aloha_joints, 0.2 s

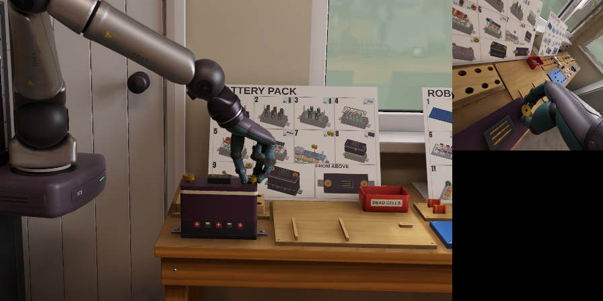R joints 65 37 70 111 -19 27 -33, 512 17 117, 0 0 -100, 77 64 1, 16, tips 11 30 124, 23 60 125, 6 61 126, -10 43 56, -22 42 51. Torso joints 568. Base. Camera 734 -1326 475, -20 96 -22, 98 20 1
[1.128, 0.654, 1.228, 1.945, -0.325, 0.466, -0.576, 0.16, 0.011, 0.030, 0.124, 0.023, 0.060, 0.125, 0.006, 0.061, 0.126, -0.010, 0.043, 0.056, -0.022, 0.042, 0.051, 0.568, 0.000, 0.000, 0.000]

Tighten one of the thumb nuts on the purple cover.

[1.127, 0.646, 1.224, 1.947, -0.323, 0.462, -0.568, 0.01, 0.023, 0.060, 0.112, 0.020, 0.043, 0.118, 0.005, 0.044, 0.117, -0.010, 0.043, 0.056, -0.021, 0.042, 0.051, 0.568, 0.000, 0.000, 0.000]
